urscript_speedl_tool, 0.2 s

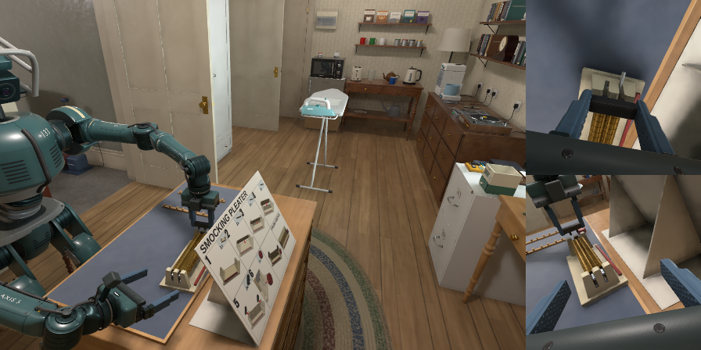R -246 575 532, 55 28 79, 82 0 -57, 110. L -187 593 808, 0 100 0, 98 0 -22, 51. Base. Camera 1534, 1 45 89, 100 -2 0

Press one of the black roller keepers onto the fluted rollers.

speedl(in_tool([0.000, 0.000, 0.000, 0.00, 0.00, 0.00]), a=5) # right
rq_move(0) # right
speedl(in_tool([0.008, -0.001, 0.012, 0.00, 0.00, 0.00]), a=5) # left
rq_move(160) # left
set_base([0.000, 0.000, 0.00])
